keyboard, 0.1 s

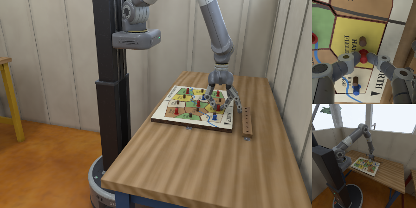R 301 474 1098, 3 100 -3, 97 -4 -24, 8, tips 0 -18 175, 30 95 176, 0 14 178, -30 94 176. Base. Camera 517, 0 39 92, 100 -1 0

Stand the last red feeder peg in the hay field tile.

> x8
